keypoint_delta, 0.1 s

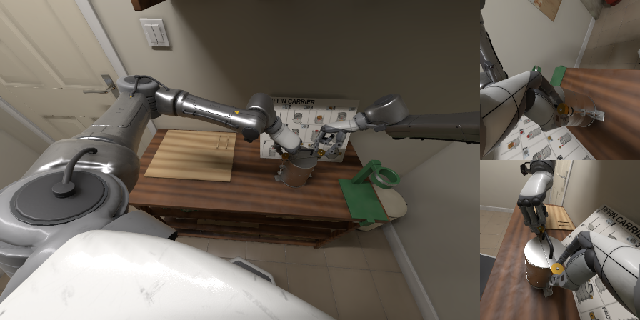R 331 482 434, -20 94 -28, -83 0 56, 12, tips 15 30 134, 17 70 136, 7 47 75, -11 44 66. L 180 482 411, 20 94 28, -82 1 57, 11, tips 15 -31 134, 17 -69 135, 7 -47 75, -11 -43 67. Base. Head 25 51. Camera 658, 0 78 63, 100 0 0

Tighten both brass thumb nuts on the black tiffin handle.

R507500493473500516498500509t501510498i501491498m500500497r500500497 L493499507524501485500502491t501488497i501509498m500500497r500500498 B500500500
